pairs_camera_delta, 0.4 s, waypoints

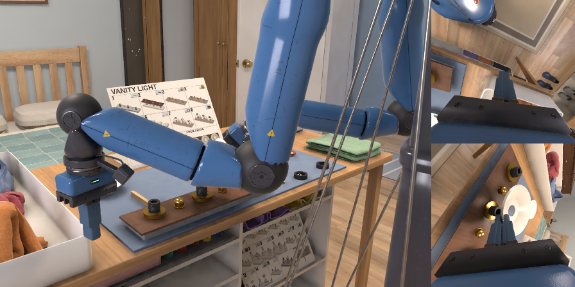R -2 63 1086, -72 67 18, -70 -67 -25, 5. L -231 164 761, 0 95 30, -61 24 -75, 0. Base. Camera 1319, 0 -95 -31

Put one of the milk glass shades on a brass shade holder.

R: position x=+3 y=+3 z=+0 rotation rx=+0.0 ry=-0.1 rz=+0.1 grip=-5 | L: position x=+0 y=+0 z=+0 | base forward=+0 left=+0 turn_left=+0.0
